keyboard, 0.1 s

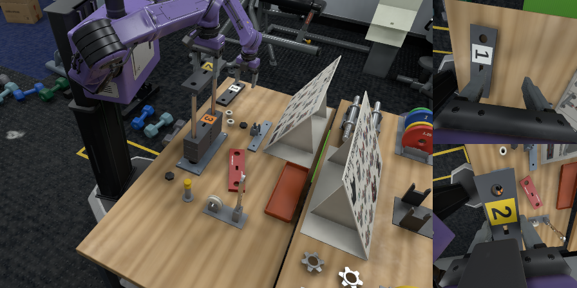R -7 539 896, 0 100 0, 90 0 -44, 58. L 170 804 1254, 0 100 0, 87 0 -50, 72. Base. Camera 1631, 3 69 72, 100 -5 0

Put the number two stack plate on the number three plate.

R> f2 x10
